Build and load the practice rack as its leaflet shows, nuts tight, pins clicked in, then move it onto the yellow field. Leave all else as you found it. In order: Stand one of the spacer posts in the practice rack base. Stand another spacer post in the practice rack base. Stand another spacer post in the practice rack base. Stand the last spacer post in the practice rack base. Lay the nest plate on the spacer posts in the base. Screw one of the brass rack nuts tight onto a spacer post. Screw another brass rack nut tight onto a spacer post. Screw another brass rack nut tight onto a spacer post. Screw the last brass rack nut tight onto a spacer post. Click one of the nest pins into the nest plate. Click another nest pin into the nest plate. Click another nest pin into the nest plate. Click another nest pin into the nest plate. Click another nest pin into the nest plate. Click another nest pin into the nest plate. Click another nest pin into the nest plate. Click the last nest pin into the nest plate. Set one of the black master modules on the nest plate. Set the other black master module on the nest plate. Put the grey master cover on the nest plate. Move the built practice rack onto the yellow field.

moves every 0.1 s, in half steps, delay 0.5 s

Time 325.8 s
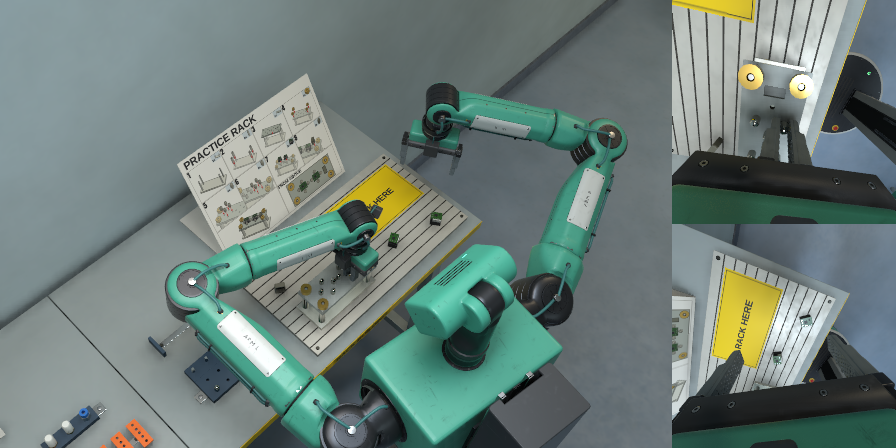C555 R572858543499600500597501475110e662820529 L525882480500600500572500431011e444824434

L500498497
L500496497
hold
hold
hold
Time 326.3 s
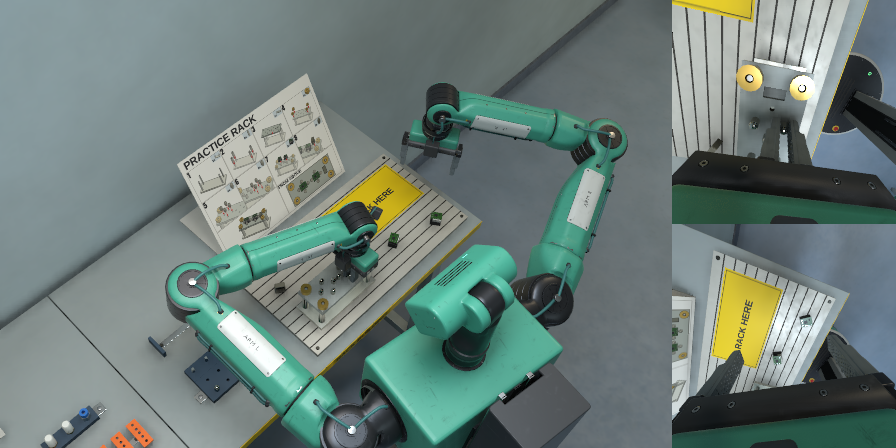C555 R572858543499600500597501475110e662820529 L525883480500600500572500431011e444825434

hold
hold
L500494497
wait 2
L500494497501500499514
L500494497500500500505
L501496496500500500500
hold
L498488496
L496468496
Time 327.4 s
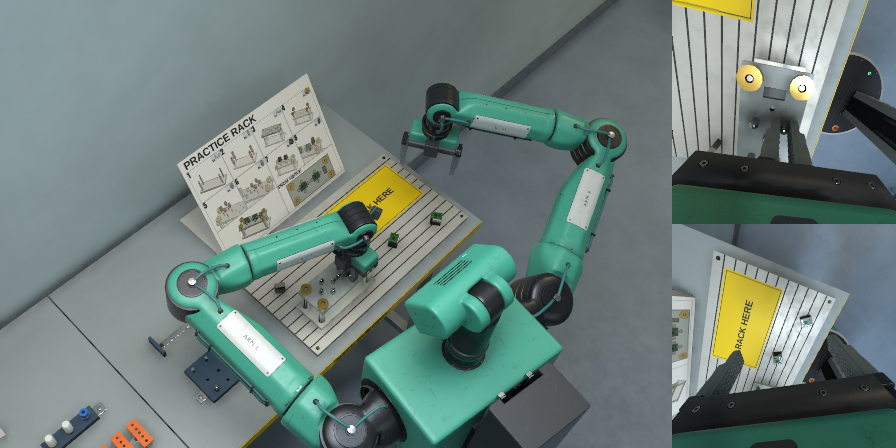C555 R572858543500600500597500475110e662820529 L525883480500600500572500431011e444825434

L481460482500500500509
L454470458
L431482439
L421492433
L421498433
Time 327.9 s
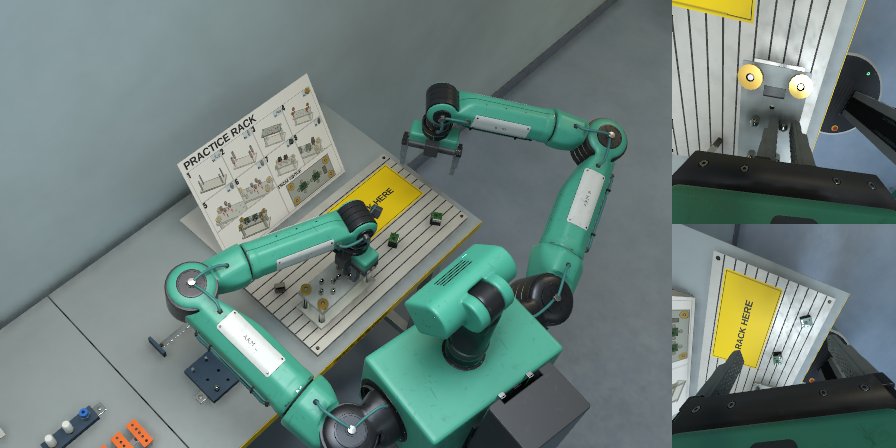C555 R572858543500600500597501475110e662820529 L525881479501600500572500431016e444825433

L423500433e450508400
L422498431
L420498430
L422500431
L422500431
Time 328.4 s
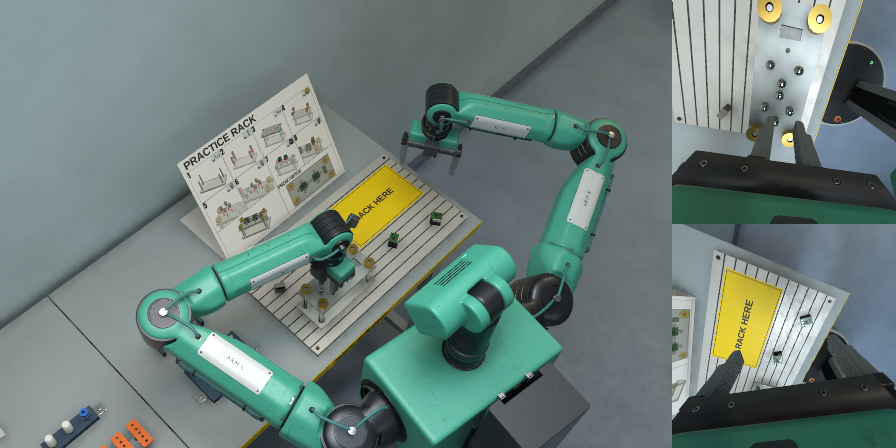C555 R572858543500600500597501475110e662820529 L510875467501600501572500431025e433823418

L422498431e483518379
L422498431499502501500e492516379
L422498431e500518378
L421500433
L421500433
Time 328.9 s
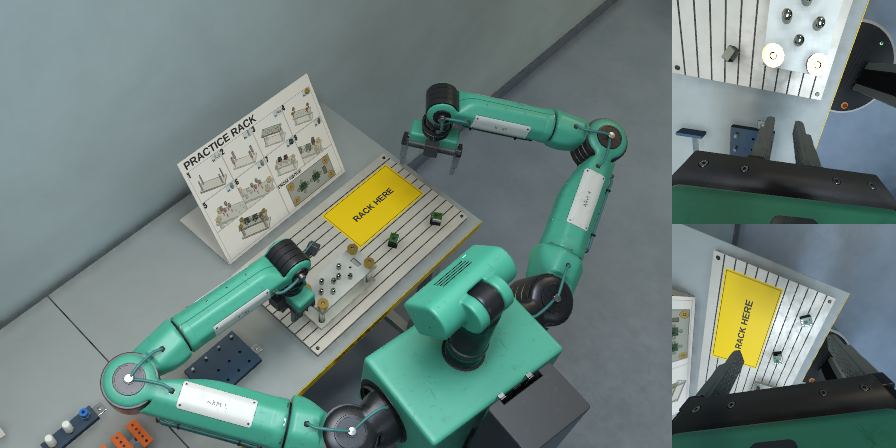C555 R572858543499600500597501475110e662820529 L488875449501600501572500431025e421827388

L423500433
L429516438
L441542449
L460562466
L484568485
